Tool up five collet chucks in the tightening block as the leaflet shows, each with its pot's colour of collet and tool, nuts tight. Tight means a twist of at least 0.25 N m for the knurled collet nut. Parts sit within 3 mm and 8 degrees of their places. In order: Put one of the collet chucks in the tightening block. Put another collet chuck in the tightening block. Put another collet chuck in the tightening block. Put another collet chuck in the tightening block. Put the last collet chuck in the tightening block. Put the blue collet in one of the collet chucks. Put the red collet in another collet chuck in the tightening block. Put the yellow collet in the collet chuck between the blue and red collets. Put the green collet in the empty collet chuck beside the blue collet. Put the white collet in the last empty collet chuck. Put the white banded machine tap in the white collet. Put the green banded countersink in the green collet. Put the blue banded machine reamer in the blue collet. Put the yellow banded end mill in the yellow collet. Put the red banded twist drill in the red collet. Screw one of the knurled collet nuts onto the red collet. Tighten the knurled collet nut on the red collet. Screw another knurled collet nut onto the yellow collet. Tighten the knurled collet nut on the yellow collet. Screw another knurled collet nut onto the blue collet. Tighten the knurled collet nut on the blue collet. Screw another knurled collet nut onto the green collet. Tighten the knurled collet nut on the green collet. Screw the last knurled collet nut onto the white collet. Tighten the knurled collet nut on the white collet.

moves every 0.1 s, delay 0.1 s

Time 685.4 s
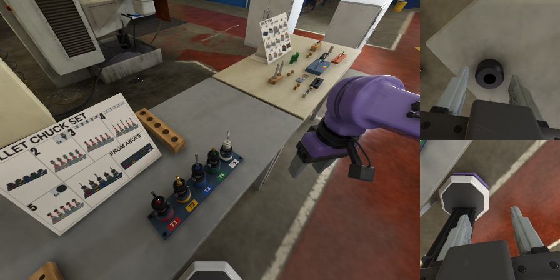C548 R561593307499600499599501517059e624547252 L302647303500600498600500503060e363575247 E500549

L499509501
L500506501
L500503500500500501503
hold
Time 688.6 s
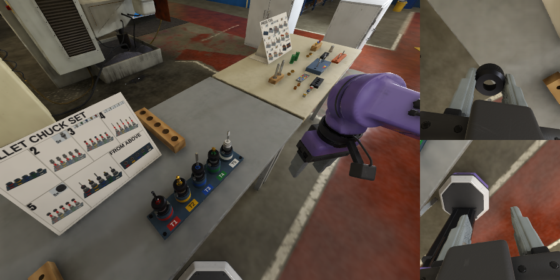C548 R561592307500600499599501517059e624546252 L335615273498600499600502503040e374587202 E500549

L568487498e514484477
L568486506e508481485
L567485514e500478495
L564485524e491477507
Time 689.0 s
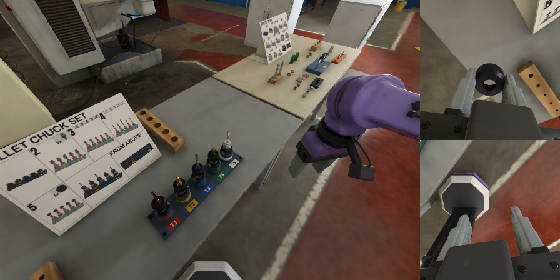C548 R561593307499600499599501517059e624547252 L355612271498600499600502503040e378584194 E500549

L560487533e482477521
L555487540
L552488544
L550488547
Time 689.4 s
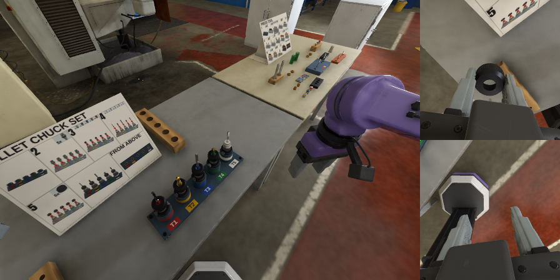C548 R561593307499600499599501517059e624547252 L373607279498600498600502503040e374576198 E500549

L549488549
L549488550
L550488550
L550487549
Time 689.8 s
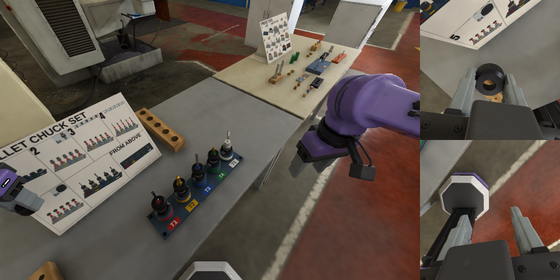C548 R561593307499600499599501517059e624546252 L388603293499600498600501503040e366570215 E500549

L551487548
L552487548
L553489547
L554491547
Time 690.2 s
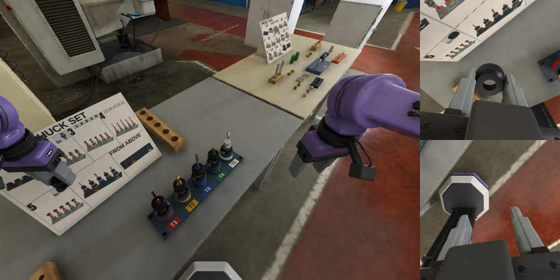C548 R561593307500600500599501517059e624546252 L401599306499600498600501503040e363570239 E500549

L555493545
L557495542
L558497539
L559499536
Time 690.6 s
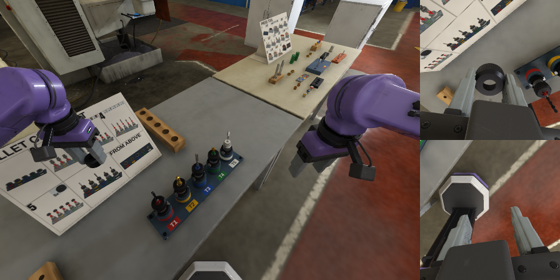C548 R561593307500600499599501517059e624546252 L418596320499600498600501503040e367571263 E500549

L559501535e534499558
L560502535e539499556
L561502535e543501554
L561503535e546501550
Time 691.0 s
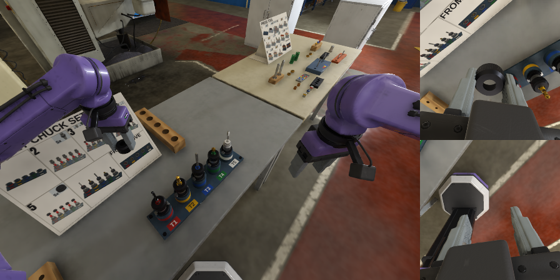C548 R561592307500600499599501517059e624546252 L437596333499600498600501503040e377570281 E500549

L561503535e549501546
L561504535e552501542
L560503534e554501538
L560502533e556494533
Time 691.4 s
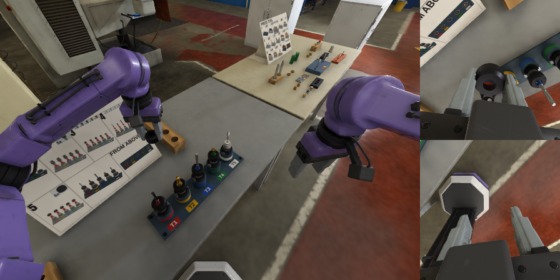C548 R561593307499600499599501517059e624547252 L456597343499600498600501503040e392571296 E500549

L560502533e558492529
L562503532e561492525
L563502530e565494522
L565504524e565498517
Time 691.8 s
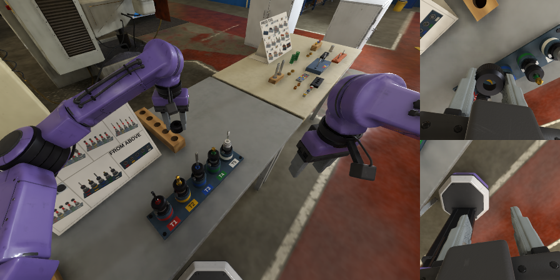C548 R561592307500600499599501517059e624546252 L474597354499600498600501503040e410568305 E500549

L564505518e564499512
L562506510e559499507
L558506504e554500503
L553506500e549500500
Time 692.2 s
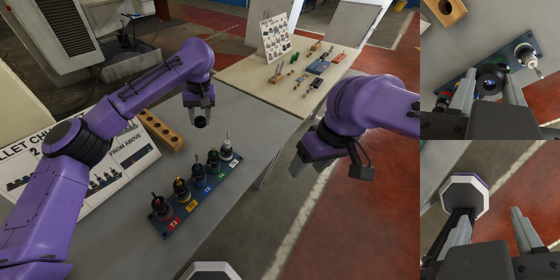C548 R561593307499600499599501517059e624547252 L491598360499600498600501503040e430567310 E500549

L548506498e545500498
L541506498e540500497
L535506498
L528507498
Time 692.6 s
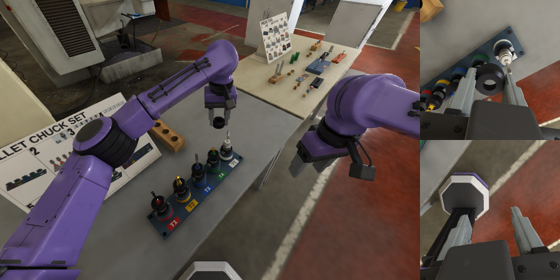C548 R561593307499600499599501517059e624546252 L509600360499600498600501503040e445567309 E500549

L521509498
L513509499
L506509499
hold
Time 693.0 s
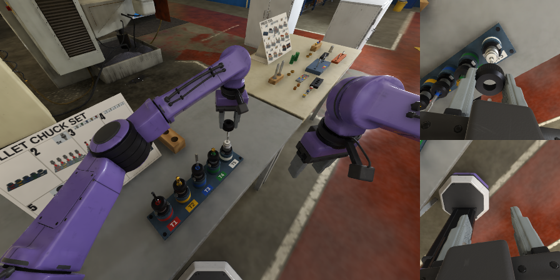C548 R561593307499600499599501517059e624547252 L516603359499600498600501503040e452567308 E500549

hold
hold
hold
L500500500
L500502499
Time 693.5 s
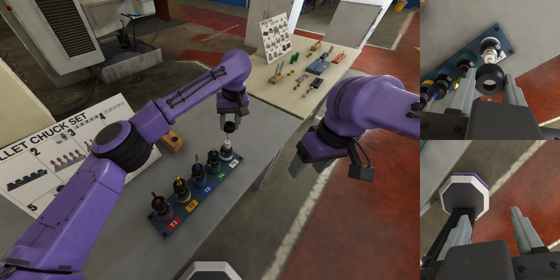C548 R561593307499600499599501517059e624547252 L517605359500600498600500503040e452568308 E500549

L500505498
L500506498
L500507498
L500507498
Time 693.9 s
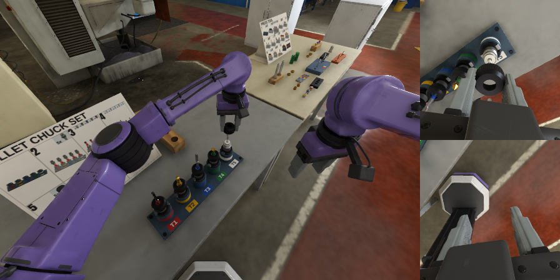C548 R561593307499600499599501517059e624547252 L517606359500600498600501503040e452569308 E500549

L500507499
L500507500
L500507500
L500507500e500508500
